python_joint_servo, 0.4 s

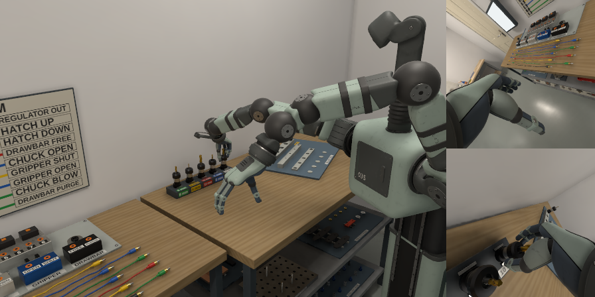R joints 112 39 -30 50 40 -54 59, 343 -714 947, -1 1 -100, -75 -66 0, 41, tips 13 12 104, 20 66 105, 5 66 105, -8 33 55. L joints 153 1 32 91 32 -25 0, 571 71 1155, 0 0 -100, -100 0 0, 81, tips 13 10 103, 18 -89 104, 3 -89 105, -11 -90 102. Torso joints 742. Base. Camera 848 796 1579, -30 -89 -35, -94 33 -3
right.servo_j([1.955, 0.677, -0.517, 0.868, 0.692, -0.941, 1.038])
right.gripper.move(0.041)
right.move_thumb(0.013, 0.012, 0.104)
right.move_index(0.020, 0.066, 0.105)
right.move_middle(0.005, 0.066, 0.105)
right.move_ring(-0.008, 0.033, 0.055)
left.servo_j([2.678, 0.016, 0.552, 1.590, 0.554, -0.444, -0.005])
left.gripper.move(0.081)
left.move_thumb(0.013, 0.010, 0.103)
left.move_index(0.018, -0.089, 0.104)
left.move_middle(0.003, -0.089, 0.105)
left.move_ring(-0.011, -0.090, 0.102)
torso.move(0.742)
base.move(0.000, 0.000, 0.000)

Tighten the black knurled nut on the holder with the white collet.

right.servo_j([2.396, 0.697, -0.705, 1.425, 0.299, -0.213, 0.497])
right.gripper.move(0.042)
left.servo_j([2.674, 0.014, 0.552, 1.591, 0.554, -0.441, -0.003])
torso.move(0.743)
